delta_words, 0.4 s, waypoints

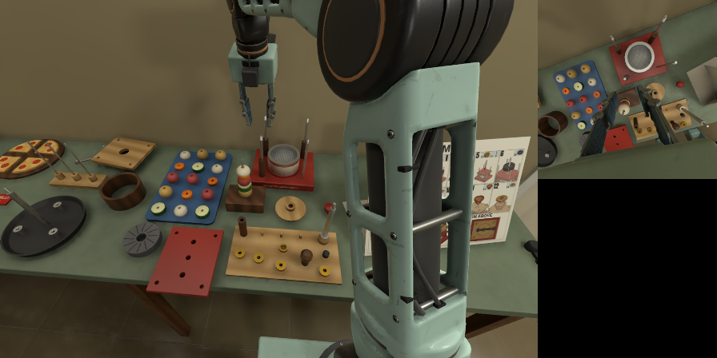R -26 355 569, 4 98 17, 99 -1 -15, 44. Base. Head 4 46. Camera 637, 0 72 69, 100 0 0

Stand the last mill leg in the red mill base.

R left 28 down 38 near 112 tipnear 5 ccw 10 B500500500 E501500
